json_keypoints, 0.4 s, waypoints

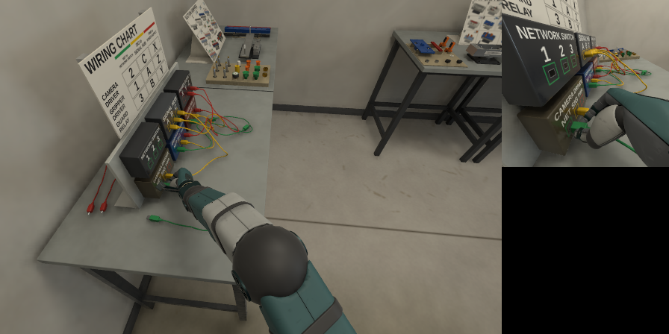R 58 794 50, -51 56 -65, 74 67 -1, 2, tips 15 35 124, 16 59 125, 7 45 63. Base. Head 53 49. Camera -12 235 698, 40 53 -75, 79 -61 0
{"arm": {"points": [119.3, 726.7, 128.4, 49.5, 786.5, 50.5, 65.7, 801.2, 50.3], "thumb": [14.8, 34.9, 123.8], "index": [15.7, 58.8, 125.4], "middle": [6.5, 45.0, 63.1]}, "base": [0.0, 0.0, 0.000], "head": [0.918, 0.849]}

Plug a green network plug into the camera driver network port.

{"arm": {"points": [117.6, 727.3, 128.2, 48.3, 787.6, 50.4, 63.2, 801.2, 50.2], "thumb": [21.7, 71.0, 104.8], "index": [23.6, 23.0, 104.5], "middle": [6.5, 45.0, 62.9]}, "base": [-0.1, 0.0, 0.000]}
